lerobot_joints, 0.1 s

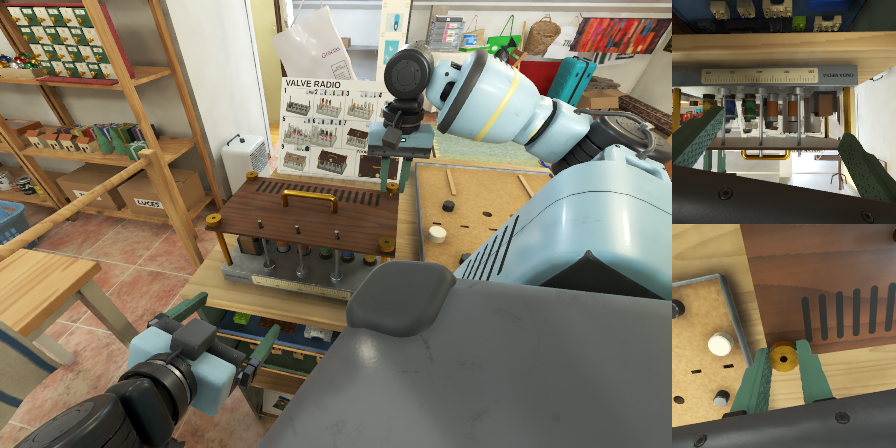R joints -47 84 91 111 94 -106 78, 349 -536 1014, 0 0 -100, 89 46 0, 25. L joints 108 14 -98 117 -155 40 -130, 411 -169 955, 33 -83 -45, 94 26 20, 110. Torso joints 405. Base. Head -55 40. Camera 163 -69 1320, 44 -63 -64, -82 -57 0
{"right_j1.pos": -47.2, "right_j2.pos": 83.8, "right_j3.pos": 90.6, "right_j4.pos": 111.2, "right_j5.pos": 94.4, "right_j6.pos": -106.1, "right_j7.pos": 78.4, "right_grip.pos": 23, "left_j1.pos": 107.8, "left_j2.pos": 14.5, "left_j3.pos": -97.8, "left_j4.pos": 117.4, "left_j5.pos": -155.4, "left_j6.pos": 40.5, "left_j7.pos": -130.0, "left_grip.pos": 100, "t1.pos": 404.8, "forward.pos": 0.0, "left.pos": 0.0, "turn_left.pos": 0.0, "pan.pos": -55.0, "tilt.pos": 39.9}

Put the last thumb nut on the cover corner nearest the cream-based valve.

{"right_j1.pos": -47.3, "right_j2.pos": 83.5, "right_j3.pos": 90.4, "right_j4.pos": 111.2, "right_j5.pos": 94.2, "right_j6.pos": -105.8, "right_j7.pos": 78.1, "right_grip.pos": 17, "left_j1.pos": 107.8, "left_j2.pos": 14.5, "left_j3.pos": -97.8, "left_j4.pos": 117.4, "left_j5.pos": -155.4, "left_j6.pos": 40.5, "left_j7.pos": -130.0, "left_grip.pos": 100, "t1.pos": 404.8, "forward.pos": 0.1, "left.pos": 0.0, "turn_left.pos": 0.0, "pan.pos": -54.9, "tilt.pos": 39.9}
